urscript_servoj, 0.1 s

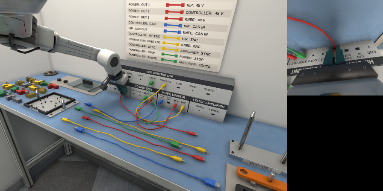R joints -71 74 108 76 -71 -41 -14, 883 246 41, 49 0 -87, 0 100 0, 11. Torso joints 529. Base. Camera 219 -197 407, 81 39 -44, 46 -89 4
servoj([-1.2393, 1.2899, 1.8783, 1.3208, -1.2362, -0.7072, -0.2419])
rq_move(225)
set_torso([0.529])
set_base([0.000, 0.000, 0.0000])

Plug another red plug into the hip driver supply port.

servoj([-1.2160, 1.2816, 1.8643, 1.2824, -1.2467, -0.6985, -0.2217])
rq_move(255)
set_base([0.000, 0.000, 0.0003])
